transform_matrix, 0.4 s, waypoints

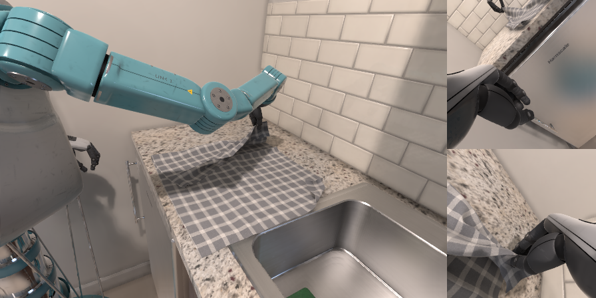R 606 -500 995, 18 -19 -97, 77 64 2, 0, tips 15 38 124, 21 51 126, 5 52 126. L 307 32 861, 12 -13 -98, -66 73 -18, 10, tips 15 -34 124, 21 -59 125, 4 -60 125. Camera -243 -619 1324, 85 25 -46, 30 -95 5
right matrix: -0.615 0.768 0.177 0.606 0.745 0.640 -0.189 -0.500 -0.258 0.015 -0.966 0.995; gripper: 0.000; thumb: 0.015 0.038 0.124; index: 0.021 0.051 0.126; middle: 0.005 0.052 0.126
left matrix: -0.743 -0.659 0.117 0.307 -0.670 0.731 -0.132 0.032 0.002 -0.177 -0.984 0.861; gripper: 0.010; thumb: 0.015 -0.034 0.124; index: 0.021 -0.059 0.125; middle: 0.004 -0.060 0.125

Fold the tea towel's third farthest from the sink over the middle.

right matrix: -0.600 0.767 0.227 0.623 0.728 0.641 -0.243 -0.484 -0.332 0.020 -0.943 0.953; thumb: 0.018 0.070 0.110; index: 0.019 0.031 0.116; middle: 0.005 0.041 0.120
left matrix: -0.743 -0.659 0.117 0.307 -0.670 0.731 -0.132 0.032 0.002 -0.177 -0.984 0.860
